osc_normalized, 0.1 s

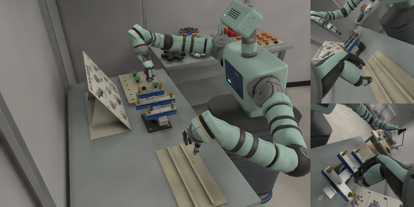R 524 -55 197, 2 -2 -100, -23 97 -3, 19, tips 13 23 105, 19 55 105, 4 55 106. L 442 356 139, 0 0 -100, -13 99 0, 36, tips 13 -15 104, 18 -64 105, 3 -63 105. Base. Camera 656 911 750, -13 -80 -58, -98 18 -3

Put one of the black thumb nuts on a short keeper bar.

[-0.025, 0.133, -0.005, -0.004, -0.002, 0.094, 0.89, 0.000, 0.000, 0.000, 0.000, 0.000, 0.000, 0.000, 0.000, 0.000, 0.000, 0.000, 0.000, 0.000, 0.000, 0.000, 0.11, 0.000, 0.000, 0.000, 0.000, 0.000, 0.000, 0.000, 0.000, 0.000, 0.000, 0.000, 0.000]
